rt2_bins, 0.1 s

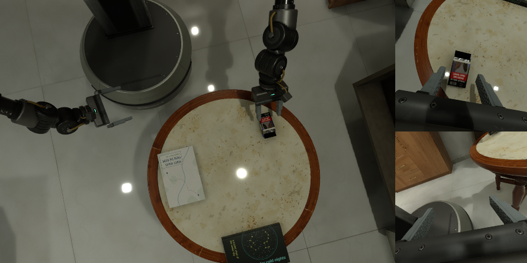R 331 -58 479, -16 91 -37, 98 11 -16, 110. L 508 450 533, 65 0 -76, 1 -100 0, 63. Camera 604 156 1492, -10 3 -99, 24 97 1

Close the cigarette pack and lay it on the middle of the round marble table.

0 128 128 128 128 128 128 0 132 129 120 128 128 126 91
